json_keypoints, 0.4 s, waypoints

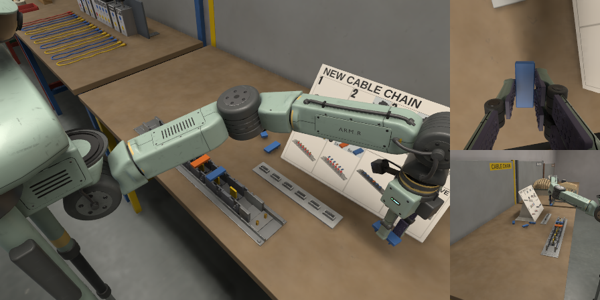R 656 -468 96, 1 -1 -100, 97 -23 1, 21. Base. Camera 185 -506 643, 47 57 -67, 75 -66 -4
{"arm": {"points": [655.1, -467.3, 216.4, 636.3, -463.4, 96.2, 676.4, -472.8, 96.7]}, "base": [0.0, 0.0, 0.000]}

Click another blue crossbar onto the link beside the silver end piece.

{"arm": {"points": [614.5, -363.6, 223.2, 606.6, -358.5, 103.1, 623.1, -370.9, 103.3]}}
